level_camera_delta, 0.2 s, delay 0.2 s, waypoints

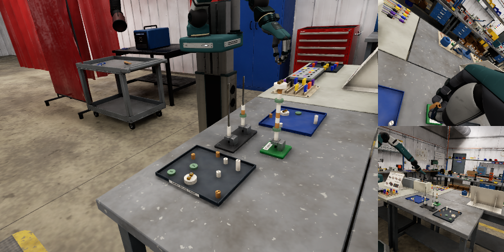R 337 181 957, 2 100 0, 40 0 -92, 6, tips 15 35 125, 21 58 125, 4 55 125. Base. Camera 473, -3 42 91, 100 8 0

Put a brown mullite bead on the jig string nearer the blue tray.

R419499473500509500494t500505498i499496498m500499500 B500500500
